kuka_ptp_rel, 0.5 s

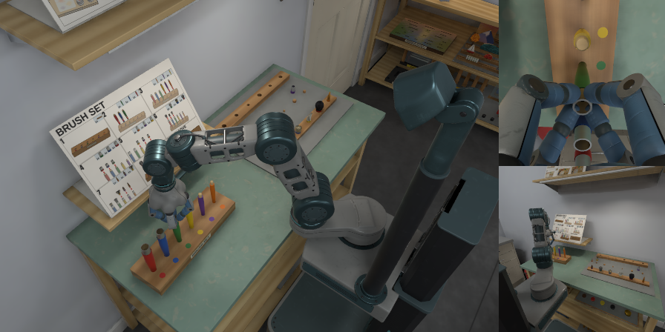R joints -40 1 18 91 0 71 -99, 497 355 173, 0 0 -100, -74 68 0, 14, tips 0 -15 156, 16 0 156, 0 17 156, -16 0 156. Torso joints 593. Base. Camera -86 751 1184, 39 -52 -76, -80 -60 0

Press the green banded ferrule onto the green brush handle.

PTP_REL {A1 0.08, A2 0.00, A3 0.19, A4 -0.10, A5 -0.01, A6 -0.08, A7 -0.08}
GRIP(23.4)
SET_thumb({thumb_x 0.0, thumb_y -24.3, thumb_z 10.7})
SET_index({index_x 34.0, index_y 0.0, index_z 18.2})
SET_middle({middle_x 0.0, middle_y 38.2, middle_z 22.4})
SET_ring({ring_x -35.2, ring_y 0.0, ring_z 20.2})
